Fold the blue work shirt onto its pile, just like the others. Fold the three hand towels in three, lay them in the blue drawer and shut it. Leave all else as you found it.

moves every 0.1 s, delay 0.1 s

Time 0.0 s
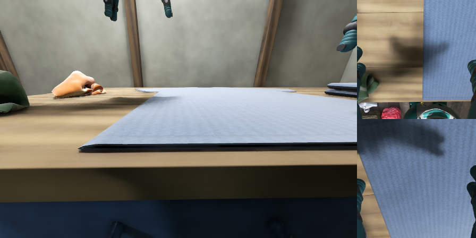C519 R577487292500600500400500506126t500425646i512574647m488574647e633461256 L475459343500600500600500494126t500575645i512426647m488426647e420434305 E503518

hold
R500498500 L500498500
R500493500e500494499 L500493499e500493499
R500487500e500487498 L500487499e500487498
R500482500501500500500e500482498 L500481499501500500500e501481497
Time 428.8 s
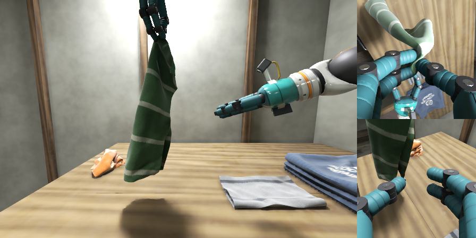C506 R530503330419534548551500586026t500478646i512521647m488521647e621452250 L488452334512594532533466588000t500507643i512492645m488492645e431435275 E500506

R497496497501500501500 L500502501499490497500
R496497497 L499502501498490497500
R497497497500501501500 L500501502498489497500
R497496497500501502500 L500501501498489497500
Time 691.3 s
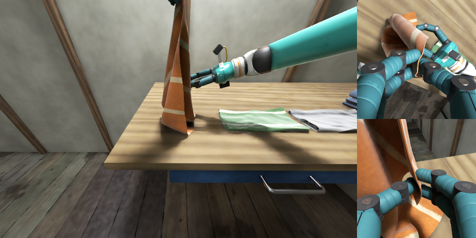C532 R508529354407534517518500598000t500494643i512507645m488508645e587480280 L499476340514596524585476546000t500506646i512497647m488495646e434447285 E500532

R505489499503506504500 L494492501501509502500
R508484498504509505500 L492487500502513503500
R509479497505511505500 L490485500503515503500
R510477497505512503500 L490484500503517503500
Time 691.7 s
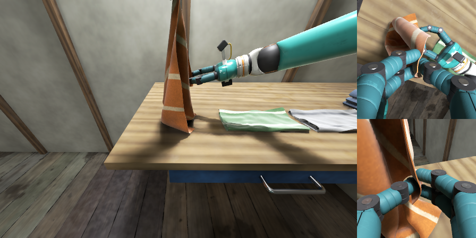C532 R510524354408528526526497596000t500494643i512507645m488508645e594479277 L496473341514596524591478535000t500506646i512497647m488495646e433446284 E500532

R510475497504513502500 L490485500503518504500
R509475496503512500500e523484486 L490486500503517504500
R508476496503511497500e518480489 L490487500502517503500
R508475496502511495500e515476490 L490486500502517503500
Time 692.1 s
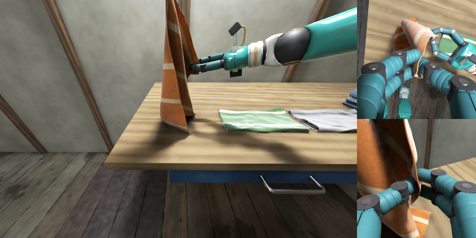C532 R514514353414524545544492589000t500494643i512506645m488508645e606474270 L492466341515596525598482509000t500506646i512497647m488495647e431442283 E500532

R508475495502511494500e512472491 L490487500503517504500
R508474495502509492500 L492488499503517504500
R507476495501508490500 L492490499503517503500
R508476496500508489500 L492491500503517503500
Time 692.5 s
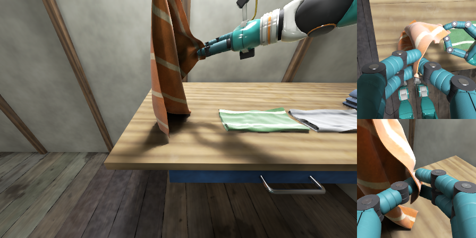C532 R518503351425530559557484581000t500494643i512506645m488507645e612462266 L488461340517596524598487483000t500506646i512498647m488495647e429440282 E500532

R508477495500507488500 L493491500503517504500
R508477494500506487500t500508496 L494492499502517504500
R508477493499505486500 L495493497502517503500
R506477492498504485500 L495494495503517503500
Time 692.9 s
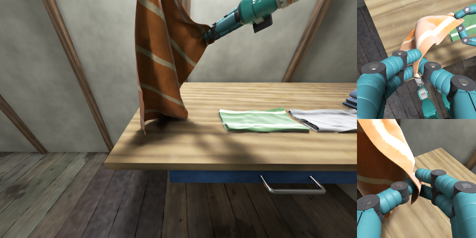C532 R522493349438542566561473574000t500494643i512506645m488507645e610442263 L485457340518596523590493457000t500506646i512498647m488495647e428438281 E500532

R505477490497503484500e468436484 L494494493503517504500
R506477487497502484500 L493494491503516504500
R505479486497501485500e451436475 L495494490502515503500e489493495
R505481489497501488500e456450477 L496496491501513502500e490493495
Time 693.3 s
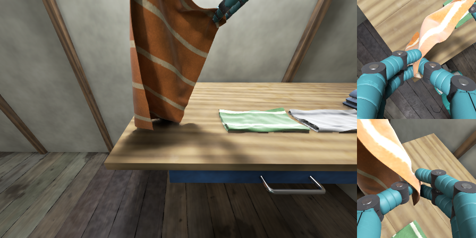C532 R525484344452557567557462573000t500495643i512506645m488508645e597416256 L482454337519595523577500436000t500506646i512498647m488495647e424437280 E500532

R504486492498500492500e476473483 L497497493501509501500
R502490493498500494500e496491491 L499498494501506501500
R501493493498499494500 L499498495501506502500
R501494493497499494500 L498500496501506502500
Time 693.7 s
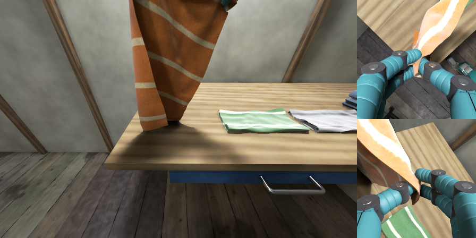C532 R527477340461565566552456574000t500495643i512506645m488508645e587402248 L481453334520595522566504425000t500506646i512498647m488494647e421435278 E500532

R501491493498499494500e513504497 L498497495501506501500
R501486487497498491500e515505496 L496496489501509502500e490493494
R502480480494497487500e515505495 L495496483502514503500e485492492
R503475475492496485500e512504495 L495494479503516503500
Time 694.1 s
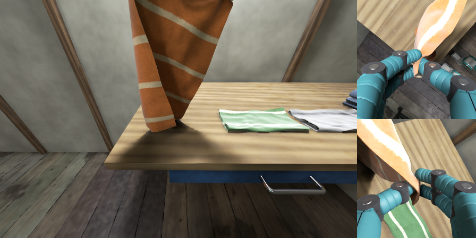C532 R528473336467571562545454577000t500495643i512506645m488508645e592404247 L480452331520596521557506418000t500506646i512498647m488494647e418434277 E500532

R503476473491495485500e506501496 L495496478502516503500e485497493
R502478474490494486500e499496496 L495497478502516503500e485493489
R500476474490493487500e492490494 L496495477502516503500e486492488
R499480473489492488500e489491497 L496499477501516503500
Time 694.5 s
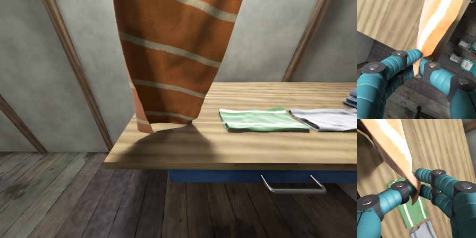C532 R529462324480584550529456585000t500495643i512506645m488508645e595404244 L477449321520596521535513407000t500506646i512498647m488494647e411431274 E500532

R500481474488492489500e489493499 L496500478501515503500
R500480475487492490500 L497497478502514503500
R499483475487492491500 L497499479502513503500e489497493
R499485480489493494500 L498498482502511502500e490493490
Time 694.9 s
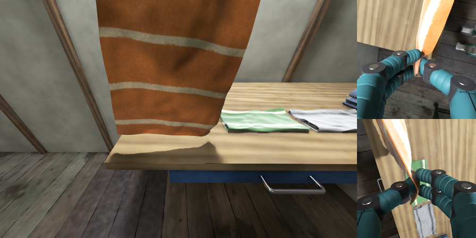C532 R529454312490594532512469594000t500495643i512506645m488508645e591401244 L476449311520596519512517402000t500506646i512498647m488494647e406431271 E500532

R500490486492495496500 L499499487501508501500e494494492
R501496493495497498500 L500500493500504501500e497496496
R500500498498499499500
hold
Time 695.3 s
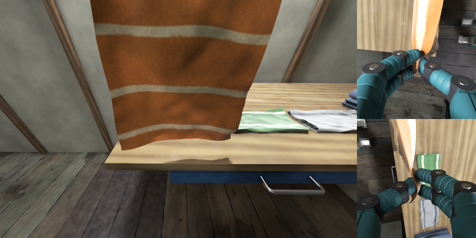C532 R529450305494598519502481598000t500495643i512506645m488508645e588400244 L475449305521596519500519402000t500506646i512498647m488494647e403429268 E500532

hold
hold
hold
hold
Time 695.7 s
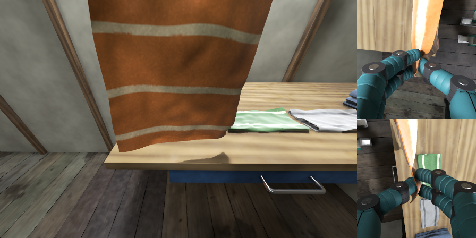C532 R529449305494598519502481598000t500495643i512506645m488508645e588399244 L475449305520596518500519402000t500506646i512498647m488494647e403428268 E500532

R501500503 L500501501
hold
hold
hold
